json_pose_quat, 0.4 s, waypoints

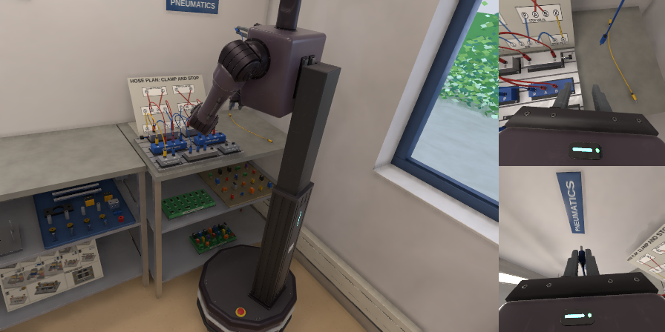R 495 -360 1386, 95 29 14, 16 -6 -98, 13. L 362 -211 1056, 48 -32 -82, -55 -83 0, 40. Base. Camera -481 1031 1612, 43 -75 -51, -82 -56 14
{"right": {"position": [0.495, -0.360, 1.386], "rotation": [0.582, -0.547, 0.362, -0.481], "gripper": 0.013}, "left": {"position": [0.362, -0.211, 1.056], "rotation": [0.086, 0.912, -0.275, 0.292], "gripper": 0.040}, "base": [0.000, 0.000, 0.000]}

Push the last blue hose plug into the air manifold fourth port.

{"right": {"position": [0.495, -0.360, 1.398], "gripper": 0.007}, "left": {"position": [0.362, -0.211, 1.070]}}
